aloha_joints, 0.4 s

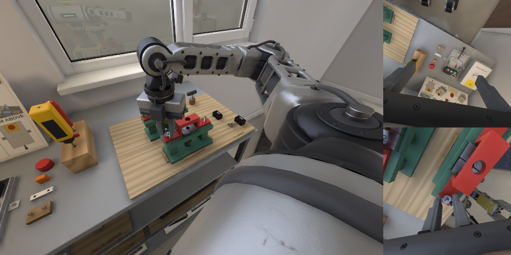R joints 85 62 -77 126 -86 99 123, 348 -229 134, 0 0 -100, -86 -52 0, 20. L joints 160 9 -145 52 -20 114 -157, 405 161 505, 0 0 -100, 0 100 0, 110. Torso joints 393. Base. Head -48 44. Camera 95 -61 430, 49 -53 -69, -74 -67 0
[2.790, 0.150, -2.528, 0.912, -0.350, 1.991, -2.736, 1.00, 1.486, 1.085, -1.337, 2.205, -1.507, 1.723, 2.147, 0.18, 0.393, 0.000, 0.000, 0.000, -0.833, 0.763]

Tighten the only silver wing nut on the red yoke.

[2.790, 0.150, -2.528, 0.910, -0.350, 1.992, -2.736, 1.00, 1.482, 1.078, -1.300, 2.200, -1.490, 1.752, 2.017, 0.18, 0.392, 0.000, 0.000, 0.000, -0.833, 0.763]
